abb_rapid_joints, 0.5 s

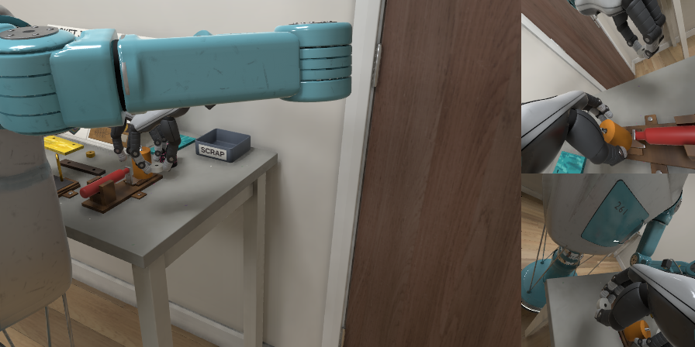R joints 103 50 -102 118 122 -63 -69, 358 -132 913, 0 1 -100, -57 82 1, 19, tips 15 30 124, 24 62 124, 6 64 125. L joints 36 4 -32 115 -150 96 172, 451 -1 867, 1 -2 -100, -57 82 -2, 56, tips 15 -12 124, 24 -83 125, 7 -82 125. Torso joints 250. Base. Camera -216 -665 1277, 78 43 -45, 49 -87 1
T_ROB_R: MoveAbsJ [103.0,50.1,-101.6,117.5,122.1,-63.0,-68.6], vmax, fine, tool0;
T_ROB_R: g_MoveTo 18.7;
T_ROB_R: Set_thumb [15.3,29.5,123.7];
T_ROB_R: Set_index [24.0,62.5,124.5];
T_ROB_R: Set_middle [6.1,64.1,125.4];
T_ROB_L: MoveAbsJ [36.2,3.6,-32.3,114.9,-150.3,95.8,172.3], vmax, fine, tool0;
T_ROB_L: g_MoveTo 55.9;
T_ROB_L: Set_thumb [14.9,-11.5,124.2];
T_ROB_L: Set_index [23.8,-82.7,125.4];
T_ROB_L: Set_middle [6.5,-82.2,124.9];
Set_torso [250.0];
Set_base [0.0,0.0,0.0];

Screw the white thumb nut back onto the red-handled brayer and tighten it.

T_ROB_R: MoveAbsJ [103.0,50.1,-101.6,117.6,122.1,-63.0,-68.6], vmax, fine, tool0;
T_ROB_R: g_MoveTo 3.9;
T_ROB_R: Set_thumb [15.3,43.8,119.7];
T_ROB_R: Set_index [22.9,58.6,123.5];
T_ROB_R: Set_middle [6.1,52.1,120.4];
T_ROB_L: MoveAbsJ [35.6,8.0,-33.6,118.6,-137.2,94.5,164.1], vmax, fine, tool0;
T_ROB_L: g_MoveTo 62.0;
T_ROB_L: Set_thumb [15.0,-8.4,124.2];
T_ROB_L: Set_index [23.8,-85.4,125.4];
T_ROB_L: Set_middle [6.4,-84.8,124.9];
Set_base [0.2,0.0,0.0];
